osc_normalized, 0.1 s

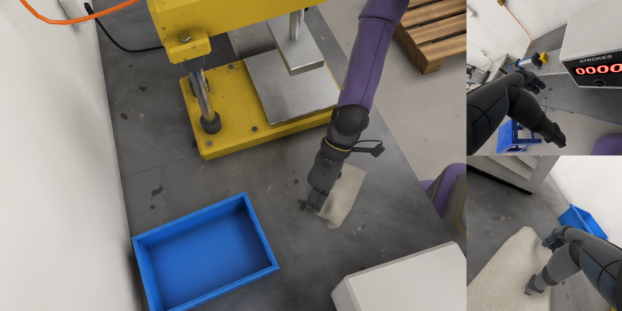R 272 -472 18, 1 -2 -100, 99 -11 1, 72, tips 18 -3 106, 26 84 107, 7 84 107. L 353 -42 226, -8 0 -100, -100 0 8, 83, tips 17 11 104, 26 -92 107, 7 -92 107. Camera 618 -421 868, -35 -30 -89, -48 87 -11

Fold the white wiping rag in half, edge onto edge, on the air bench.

[0.009, 0.017, 0.094, 0.001, -0.005, -0.025, -0.27, 0.000, 0.000, 0.000, 0.000, -0.007, 0.000, 0.000, -0.007, 0.000, 0.000, 0.000, 0.000, 0.000, 0.000, 0.000, -1.00, 0.000, 0.000, 0.000, 0.000, 0.000, 0.000, 0.000, 0.000, 0.000]
